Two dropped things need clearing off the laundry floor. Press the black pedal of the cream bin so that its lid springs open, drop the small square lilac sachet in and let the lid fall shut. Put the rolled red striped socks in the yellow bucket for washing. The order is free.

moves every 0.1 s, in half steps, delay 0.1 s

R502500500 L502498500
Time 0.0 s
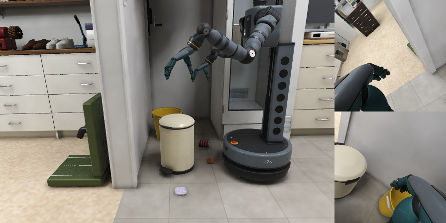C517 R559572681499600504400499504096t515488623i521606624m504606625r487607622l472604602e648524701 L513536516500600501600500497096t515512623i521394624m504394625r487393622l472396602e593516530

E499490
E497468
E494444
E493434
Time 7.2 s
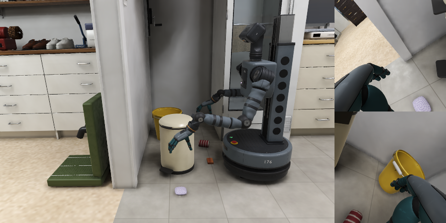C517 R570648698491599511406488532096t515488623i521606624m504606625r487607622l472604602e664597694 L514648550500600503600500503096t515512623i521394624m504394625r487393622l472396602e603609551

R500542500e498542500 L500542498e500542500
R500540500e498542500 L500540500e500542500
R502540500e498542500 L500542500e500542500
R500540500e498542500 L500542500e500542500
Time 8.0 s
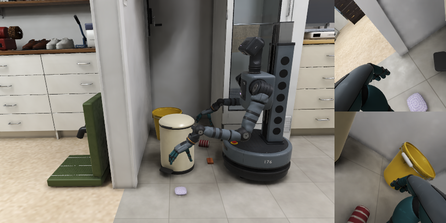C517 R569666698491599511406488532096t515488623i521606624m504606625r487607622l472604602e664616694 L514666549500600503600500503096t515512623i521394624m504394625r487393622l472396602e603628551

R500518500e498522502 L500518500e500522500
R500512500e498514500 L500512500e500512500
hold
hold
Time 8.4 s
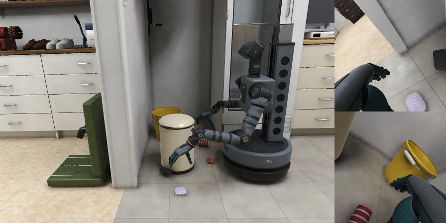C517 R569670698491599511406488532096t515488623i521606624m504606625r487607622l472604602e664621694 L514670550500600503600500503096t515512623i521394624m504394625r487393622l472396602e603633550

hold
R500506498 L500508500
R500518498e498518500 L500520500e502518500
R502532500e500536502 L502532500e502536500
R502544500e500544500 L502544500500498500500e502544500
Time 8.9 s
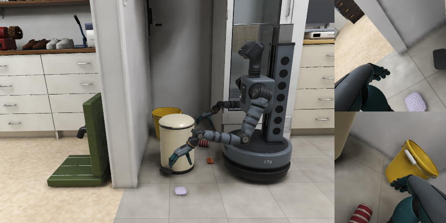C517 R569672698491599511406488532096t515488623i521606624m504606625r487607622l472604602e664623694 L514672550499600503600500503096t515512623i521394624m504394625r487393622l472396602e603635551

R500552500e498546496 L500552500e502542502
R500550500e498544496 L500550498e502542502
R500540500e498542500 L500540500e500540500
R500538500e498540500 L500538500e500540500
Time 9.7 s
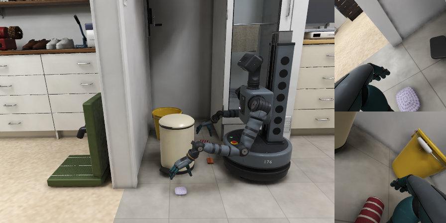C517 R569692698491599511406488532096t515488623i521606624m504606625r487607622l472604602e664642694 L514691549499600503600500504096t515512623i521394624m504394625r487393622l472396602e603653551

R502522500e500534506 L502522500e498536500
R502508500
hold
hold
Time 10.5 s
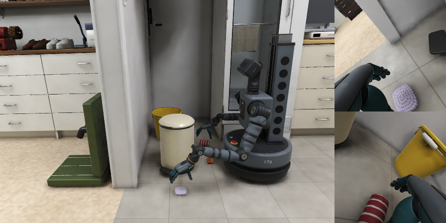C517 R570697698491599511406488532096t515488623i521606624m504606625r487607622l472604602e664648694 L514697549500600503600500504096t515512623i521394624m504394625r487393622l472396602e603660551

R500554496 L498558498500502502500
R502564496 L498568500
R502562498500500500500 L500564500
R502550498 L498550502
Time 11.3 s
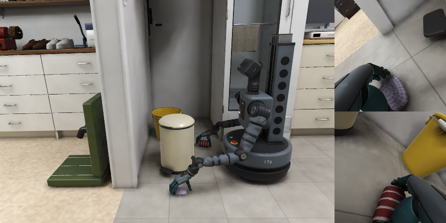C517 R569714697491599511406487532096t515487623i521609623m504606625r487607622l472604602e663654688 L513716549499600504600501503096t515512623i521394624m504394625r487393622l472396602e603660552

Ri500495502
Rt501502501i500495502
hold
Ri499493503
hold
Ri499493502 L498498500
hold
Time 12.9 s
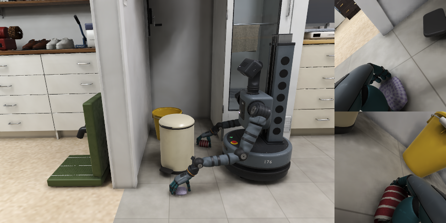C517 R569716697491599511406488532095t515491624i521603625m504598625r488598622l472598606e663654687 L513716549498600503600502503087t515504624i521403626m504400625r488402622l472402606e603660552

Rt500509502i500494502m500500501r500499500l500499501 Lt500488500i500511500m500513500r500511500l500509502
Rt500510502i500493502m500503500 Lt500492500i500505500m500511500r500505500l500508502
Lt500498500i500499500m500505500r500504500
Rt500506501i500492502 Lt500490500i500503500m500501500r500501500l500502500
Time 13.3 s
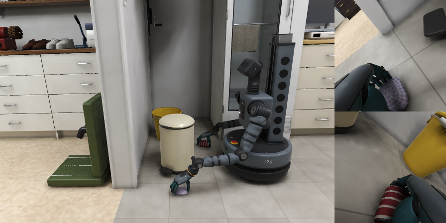C517 R569716697491599511406488532088t515495625i521603625m504593626r487592622l472593608e663654687 L513716549498600503600502503070t515497624i521413625m504413625r487414622l472413609e602660551

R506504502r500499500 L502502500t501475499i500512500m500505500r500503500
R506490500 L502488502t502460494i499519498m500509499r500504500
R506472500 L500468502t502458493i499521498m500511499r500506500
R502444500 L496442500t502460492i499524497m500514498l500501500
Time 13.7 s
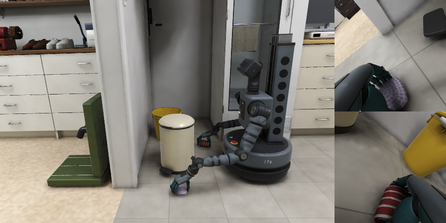C517 R570715697492599511406489532084t515498625i521600626m504594625r488593622l472594607e663654687 L513716549499600503600501503064t516492624i521413625m504413625r487415622l472416609e603660551

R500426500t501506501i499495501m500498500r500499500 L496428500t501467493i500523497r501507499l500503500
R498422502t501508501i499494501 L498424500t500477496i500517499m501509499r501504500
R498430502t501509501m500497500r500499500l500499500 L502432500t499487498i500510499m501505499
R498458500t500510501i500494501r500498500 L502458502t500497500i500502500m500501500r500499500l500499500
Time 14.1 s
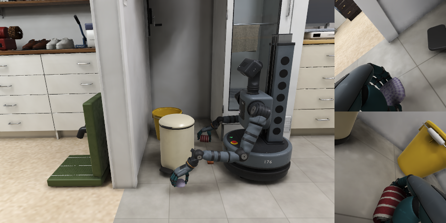C517 R570701697492599511406489532081t515499625i521597626m504593625r488592622l472594607e665650692 L513701550498600503600501503040t516477623i521424625m504420624r488419621l472418609e603660550

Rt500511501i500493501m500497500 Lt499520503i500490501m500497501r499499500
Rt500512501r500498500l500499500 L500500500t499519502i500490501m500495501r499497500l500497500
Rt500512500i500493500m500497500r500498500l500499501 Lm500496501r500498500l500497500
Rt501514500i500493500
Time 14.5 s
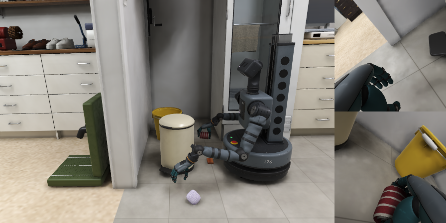C517 R570696697492599511406489532075t515502626i521594627m504590625r488590622l472593608e664649694 L513696550499600503600501503048t515483624i521421625m504420625r487418622l472417609e602659549

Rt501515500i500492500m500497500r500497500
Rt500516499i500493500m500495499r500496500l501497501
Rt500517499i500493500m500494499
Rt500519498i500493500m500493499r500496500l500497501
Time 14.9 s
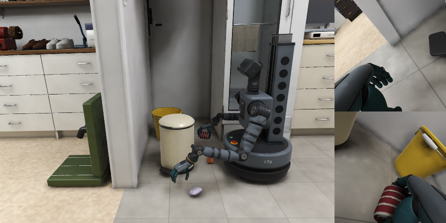C517 R570696697492599511406489532069t516505626i521589626m504589625r488589622l472591608e664649694 L513696550499600503600501503056t515489624i521418625m504417625r488417622l472414609e602659549

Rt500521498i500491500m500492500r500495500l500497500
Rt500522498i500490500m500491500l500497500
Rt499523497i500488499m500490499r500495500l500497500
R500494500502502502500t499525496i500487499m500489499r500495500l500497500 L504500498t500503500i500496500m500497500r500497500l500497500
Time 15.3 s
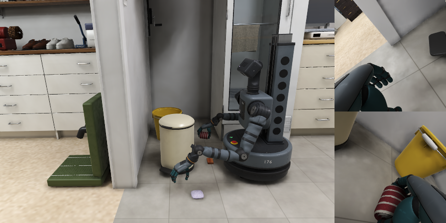C517 R570696697492599511406489532064t516508625i521588626m504587625r487587622l473587609e664649694 L513696550499600503600501503056t515489624i521418625m504417625r488417622l472414609e602659549

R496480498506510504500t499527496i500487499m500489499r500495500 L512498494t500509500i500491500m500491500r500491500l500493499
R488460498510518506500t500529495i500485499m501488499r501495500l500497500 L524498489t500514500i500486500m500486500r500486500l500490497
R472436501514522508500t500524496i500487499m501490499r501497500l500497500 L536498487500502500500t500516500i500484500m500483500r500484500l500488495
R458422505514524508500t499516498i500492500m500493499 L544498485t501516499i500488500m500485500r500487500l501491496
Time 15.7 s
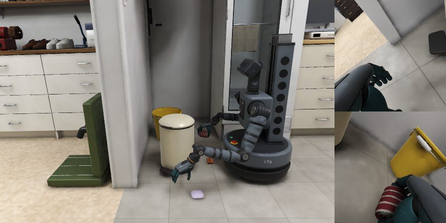C517 R568691698490598516409485538059t515510625i521585625m504585625r487585622l473584609e663652690 L516696549499600503600501503072t515496624i521409626m504409625r488409622l472407608e605660548

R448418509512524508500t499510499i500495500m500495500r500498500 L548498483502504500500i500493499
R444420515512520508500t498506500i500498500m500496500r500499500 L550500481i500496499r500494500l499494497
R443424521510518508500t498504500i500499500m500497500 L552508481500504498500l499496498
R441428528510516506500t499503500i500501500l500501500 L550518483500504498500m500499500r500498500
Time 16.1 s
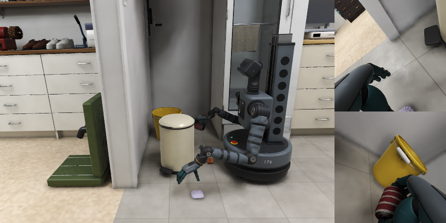C517 R557673700488595528418475552060t515510624i521585625m504584626r488585622l472582609e644659689 L526696545498600504600502501096t515512623i521397625m504394626r488395622l473398604e615662544

R437428528508514506500t500503500l501500500 L542532485502504500500
R435428528508512506500i500501500 L534542487502504500500
R433428532508510506500t500506500i500499500l500499500 L524544491
R431430536506510506500t500510500i500497500 L514542496
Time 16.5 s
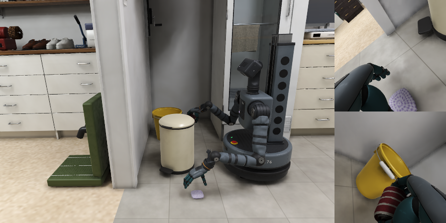C517 R543657707488593535426468559063t515507625i521586625m504584626r488585622l473582609e621658692 L536702541499600505600501497096t516512623i521394624m504394626r488393622l472396602e625663542

R433436542506510506500t500513499i500495500m500495499 L506538500
R435442546506510508500t500515499i500494500e434456514 L502534500
R433450548506508508500 L504530498
R431456552506506508500t499513499i500495500 L504524498
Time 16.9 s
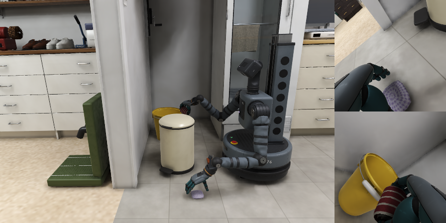C517 R528643717488591540432463563064t515507624i521586625m504585626r488585622l472581609e603649694 L537711541499600505600501497096t516512623i521394624m504394626r488393622l472396602e627664543

R430464562504506508500 L502516500
R430478570502504506500t499512499i500496500 L500510500
R436498572502502506500t499511500
R442518570502500506500t499509500i500497500m501495500 L498500500
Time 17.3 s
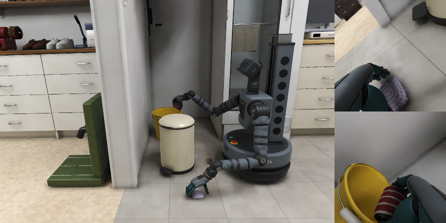C517 R512635731487589543437459566064t515507624i521586625m504585626r488585622l472581609e591639695 L538715540499600505600501497096t516512623i521394624m504394626r488393622l472396602e627664543

R448540563500496506500t499508500i500498500m501496500r500499500
R453560557500494506500t499509500 L500500500
R465572551500494506500t499511500i500497500
R475576541498494504500t499512500i500496500m500495499
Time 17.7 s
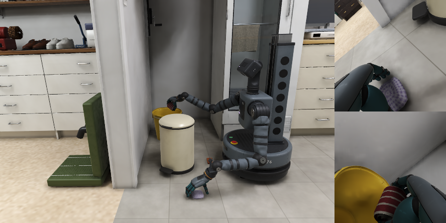C517 R500644745484589543437457565065t515506624i521586625m504585626r488586622l472581609e587633696 L538715540499600505600501497096t516512623i521394624m504394626r488393622l472396602e627664543

R479574531498494504500t499514499i500495500m500494499
R479564521498494504500t500515499
R484552512498494502500
R492536506t500513499
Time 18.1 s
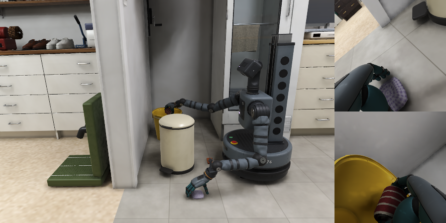C517 R495659753481589541435458563064t515507624i521586625m504585626r488586622l472581609e585630695 L538715540499600505600501497096t516512623i521394624m504394626r488393622l472396602e627664543

R496518500500498502500t500511500
R500504498t499510500i499496500m500495499
Rt499508500i499497500
Ri500498500m500496500
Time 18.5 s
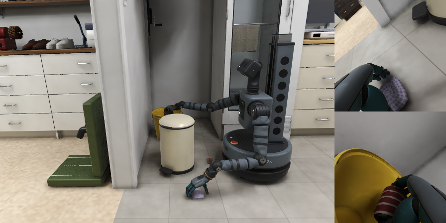C517 R493664754480589540434457562064t515507624i521586625m504585626r488586622l472581609e583629694 L538715540499600505600501497096t516512623i521394624m504394626r488393622l472396602e627664543

Rt500510500i500497500
Rt500511500m500495500
Rt500513499i500495500
R502496500m500494499
hold
Rt500511500i500496500
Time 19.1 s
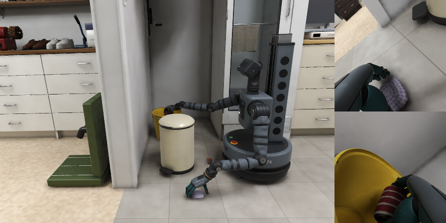C517 R494664754480589540434457562064t515507624i521586625m504585626r488586622l472581609e584629694 L538715540499600505600501497096t516512623i521394624m504394626r488393622l472396602e627664543

Rt500509500i500497500m500495499
Rt500508500i500498500m500496499 Lt499499500i500504501m500501500r500501500l500501500
Rt500504500i500499500m500498500r500499500 L500504498500496500500t499494501i500510501m500507499r500507500l500505503
R500496500t500501500i500501500m500500501r500501500 L500510496500490500500t500488501i500515501m500512500r500512500l500508504
Rt500499500m500501500l500501500 L500510498500490500500t500484501i500512500m500512500r500511500e500502504
R500494500t500499500i500502500m500502500r500502500l500502500 Lt500487501i500511500m500513501r500511500l501507503
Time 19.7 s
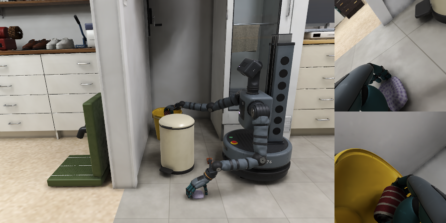C517 R493664754480589540434457562067t515505624i521587625m504586626r488586622l472581609e583629694 L537716540498600505600501502085t515504624i521407626m504401625r488402622l472402605e627665544

Rt500499500i500502500m500502500r500503500l500503500 Lt500488500i500505500m500513500r500511500l501506503
Rt500497500i500504500m500504500r500504500l500505500 Lt500499500i501500500m500512500r500510500l501510503
R500496500t500492500i500509500m500509500r500509500l500514497 Lt500489500i500505500m500499500r500504500l500506502
R500494500t500486499i500510500m500513499r500512500l500516495 Lt501474498i500514499m500499500r500502500
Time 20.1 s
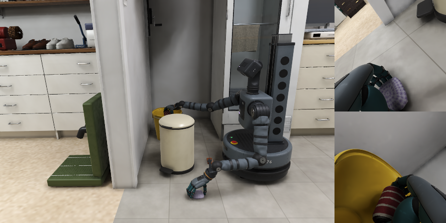C517 R493664754480589540434457562073t515502624i521591625m504590626r488590622l472586609e583628694 L537716540498600504600502503070t515497624i521411625m504412625r488414622l473412610e627665544

R504482494500498500500t500484497i500513499m500515499r500512500l500515493 Lt502459494i499522498m500502500r500504499
R510466488498494498500t500491499r500508500 Lt503460493m500505500
R514454482498492498500t500497500i500505499r500507500 L502496500t503459491i499525497m500510499r500506500l499499499
R509444476498490500500t500501501 L502480498t503463491i499527496m500511499r500507500l499502499
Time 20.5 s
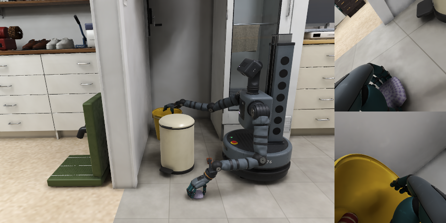C517 R494659752479590539432458560096t515486622i521605624m504606625r488603622l472601604e585630695 L537716540499600504600501503060t515488624i521413625m504412625r487414621l473415610e627664544

R507444476496490500500 L500452500t502472494i500523498r500506500l499502499
R507448476496490502500 L500430502t500483497i500516499m500505500r500503500
R503460478498492502500l499504498 L498424502t499491499i500511499m500501500r500502500
R502470482498494502500 L496424504t499496500i500507500m500498500
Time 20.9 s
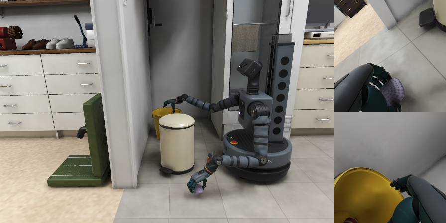C517 R496647747475590535428459556096t515487623i521606624m504606625r488607622l473601604e588632698 L538705540499600504600501503051t515483624i521418625m504417625r487418622l472418610e627664542

R500480488 L498448504t500499500i500505500m500497500
L500480502t501501500i500503500
Lt501501500i500502500
Lt501501500
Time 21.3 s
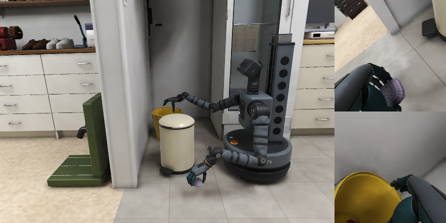C517 R496644745474590534427459555096t515487623i521606624m504606625r488607622l472605602e588631698 L537696541499600504600501503056t515487624i521418625m504414625r487418622l472418610e626663540

Lt500501500i500501500m500499500
hold
R502492494500498500500 L502498500500502500500
R505474478498494502500 L506494506500512502500t500498500i500502500
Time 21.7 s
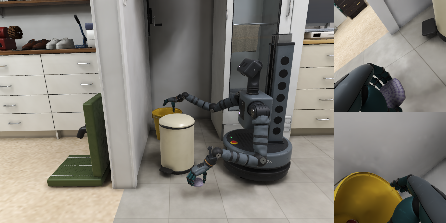C517 R496644744474591534427459555096t515487623i521606624m504606625r488607622l472605602e588631698 L537696541499600505600501503059t515490624i521418625m504413625r487418622l472418610e625663540

R509458462496490504500 L512492516500522502500t500495500i500503500m500501500r500501500
R511444446494486508500 L519496536500528500500t500493500i500504500
R512438432492480510500e512506508 L525504555500532500500
R516440424494476510500 L530510571500536500500t500493500i500506500m500502500l500502500
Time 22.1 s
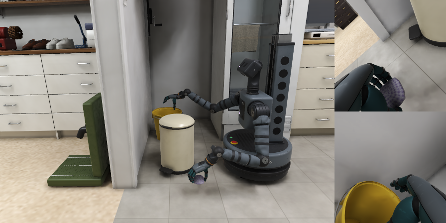C517 R497634734467590528425457549096t515487623i521606624m504606625r488607622l472605602e589633698 L541695546499600504599501485059t515489624i521418625m504414625r487418622l472418610e627662538

R518448420494474512500 L530514583500536500500
R520456417492472514500 L532520589502536500500t500494500
R522464415492470514500 L536526589502536500500t500495500i499504500e513508520
R528470411494470512500 L534528581500536500500t500496500i499503500m500499500r500501500e510506518
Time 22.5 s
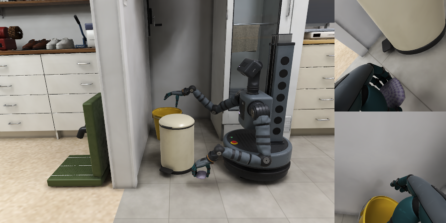C517 R500623716453587516420451535096t515487623i521606624m504606625r488607622l472605602e593636699 L548699565501600504591501458058t515489624i521418626m504415625r487418622l472420610e631663539

R534474409496468512500 L530528569500534500500t500497500e504502510
R536474411496466512500 L525532553500534498500
R536478411496466508500 L517536540502530500500t500495500
R536480409498466506500 L509542524502518500500t501493500i500505500m500501501
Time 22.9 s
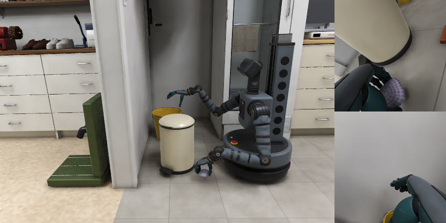C517 R507617695443582501419444517096t515487623i521606624m504606625r488607622l472605602e597641698 L554706579502600503576500435059t515490624i520418626m504414625r487418622l472420610e632664542

R536480407500466506500 L502544512500508500500t501491499i500506499m500501500
R540482409500466504500 L498536502t501492500
R542486411502466500500 L498524498t500493500i500505500
R544488411504466498500 L500512498t500496500i500504500m500499500
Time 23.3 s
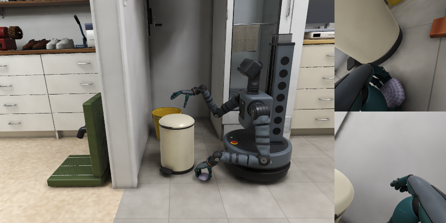C517 R516613674442580487419441496096t515487623i521606624m504606625r488607622l472605602e598643697 L555715581503600503572501431057t516489624i521418625m504415625r487418622l472420610e631664542

R544490411504466496500 Lt500497500i500503500
R546494411506466494500
R548500413508468492500
R546504415510468490500e469488481 Li500504500
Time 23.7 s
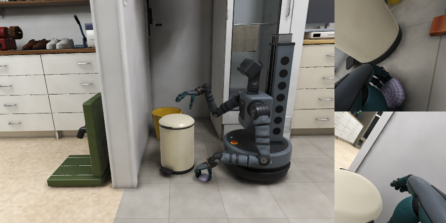C517 R526611653450583477421445472096t515487623i521606624m504606625r488607622l472605602e595641696 L555716581502600504572501431058t515490624i521418625m504415625r487418622l472420610e631664543

R544504417510470488500e463486475 Lt500495500
R544504425510474488500 Lt500494500i500505500
R540504435510478490500
R529504447508484492500
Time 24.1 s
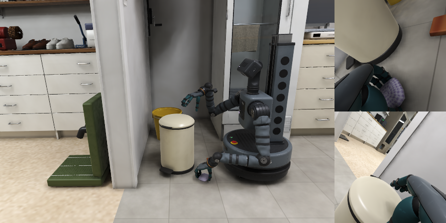C517 R537613636462589475425455452096t515487623i521606624m504606625r488607622l472605602e588638691 L555716581502600504572501431058t515490624i521418625m504415625r487418622l472420610e631664542

R517504464504490494500
R510502482502494498500
Lt499494500
hold
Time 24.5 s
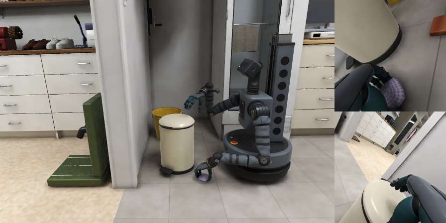C517 R541614629467591475427459445096t515487623i521606624m504606625r488607622l472605602e584636688 L555716581502600504572501431058t515490624i521418625m504415625r487418622l472420610e631664542

hold
hold
L500498500t501494500i500504500
L500496500t500497500i500502500
Lt500501500i500499500r500499500
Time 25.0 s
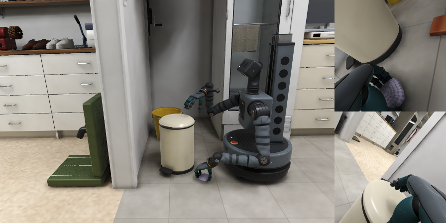C517 R541614629467591475427459445096t515487623i521606624m504606625r488607622l472605602e584636688 L555716581502600504572501431058t515489625i521418625m504415625r487418622l472420610e631664542

L500496500m500499500l500499500
Lt500502500i500498500m500498500r500498500l500498500
R502500496 L500496500t500502500i500498500m500497500r500497500l500497500
R513504478502494496500 Lt500504500i500496500m500495500r500496500l500495500
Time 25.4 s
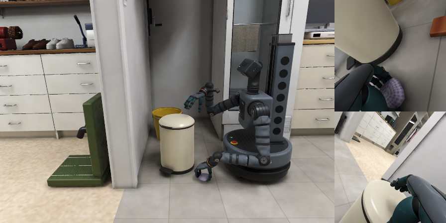C517 R541614629467591475427459445096t515487623i521606624m504606625r488607622l472605602e584636688 L555715581502600504572501431061t515491625i521416625m504414625r487417622l472419610e631664542

R527510457506490492500 L498492500t500509500i500490500m500490500r500489500l500487497
R536520439510486490500e480482483 L494470496t500514500i500488500m500486500r500485500l500484495
R542532427514486490500e477480477 L486448492t500513500i500486500m500488500r500485500l500486495
R546540425514490490500e479486473 L468436487500498502500m500494500
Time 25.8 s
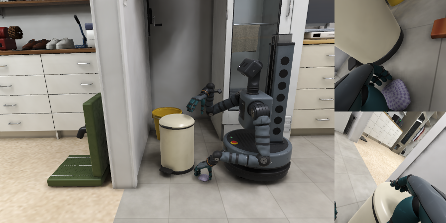C517 R546617620474594477429465438096t515487623i521606624m504606625r488607622l472605602e580633685 L554712581502600504572501431080t515500625i521407626m504404625r487406622l472406607e631664542

R546548429512494492500e483490470 L446438481500496502500
R540560433510502496500e491508464 L423460472500496502500
R536570437510508498500 L405484466500496502500
R533578443510512498500 L399494473
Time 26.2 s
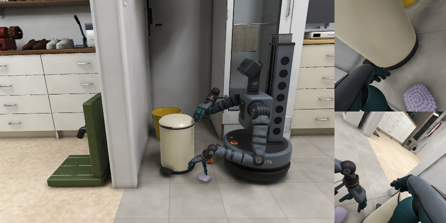C517 R556628605480597486430476433096t515487623i521606624m504606625r488607622l472605602e577632678 L542700576501600504574502433095t515508624i521398625m504398625r487397622l472399604e620662540

R529582447508516500500e505526464 L400496483500498502500
R521586453506516502500e499506480 L398500493
R511586460506514500500e498502486 L398504505500498502500
R503588466506510498500e510518486 L408502520498496502500
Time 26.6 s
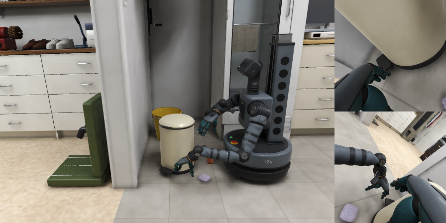C517 R562647593480598495423481440096t515487623i521606624m504606625r488607622l472605602e577636669 L519700572501600504575502434095t515508624i521398625m504398625r487397622l472399604e599656544

R499590470504504496500e520532489 L423500532
R493592474502498492500e522532499 L449504535
R483596478502494490500e522526507 L475510531
R475594481502488488500 L490508518498500502500
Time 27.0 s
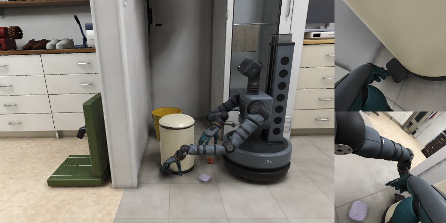C517 R561668586483599500420486442096t515487623i521606624m504606625r488607622l472605602e580641667 L503700578501600504576502435095t515508624i521398625m504398625r487397622l472399604e583647553

R469590481502482486500
R470582485500480486500
R472568489498482488500
R478554495498486492500
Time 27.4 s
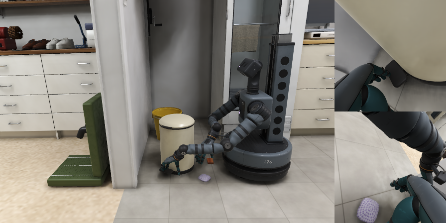C517 R556688582494600500426496433096t515487623i521606624m504606625r488607622l472605602e583644667 L501702580500600503576502435095t515508624i521398625m504398625r487397622l472399604e582646555

R486540498498490494500
R494520500
R498504500498498500500
hold
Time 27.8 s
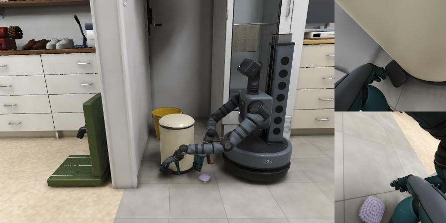C517 R553697581499600499431499427096t515487623i521606624m504606625r488607622l472605602e583645666 L501702580500600503576502435095t515508624i521398625m504398625r487397622l472399604e582646555

R500498502500500500500
Lt501500500
Lt517495501i501493497m500497500
Lt546465497i502479490m500487498r500492498l499498499
R500500500 Lt559435480i504466479m500468491r499484494l496491495
